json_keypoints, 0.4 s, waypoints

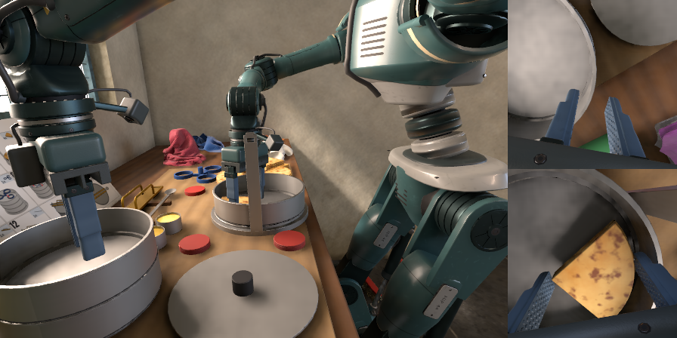R 391 76 63, 4 6 -100, 51 86 7, 87. L 540 396 152, 0 0 -100, -70 71 -1, 30. Base. Camera 333 678 306, 6 -96 -28, -100 -5 -6
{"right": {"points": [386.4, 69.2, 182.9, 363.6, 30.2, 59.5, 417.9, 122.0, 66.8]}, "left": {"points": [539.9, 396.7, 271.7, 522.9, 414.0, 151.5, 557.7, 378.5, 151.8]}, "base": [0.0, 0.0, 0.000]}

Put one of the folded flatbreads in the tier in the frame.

{"right": {"points": [386.2, 67.2, 182.4, 359.7, 21.8, 58.5, 421.6, 126.5, 66.9]}, "left": {"points": [539.8, 396.7, 271.6, 522.8, 414.0, 151.5, 557.7, 378.4, 151.8]}}
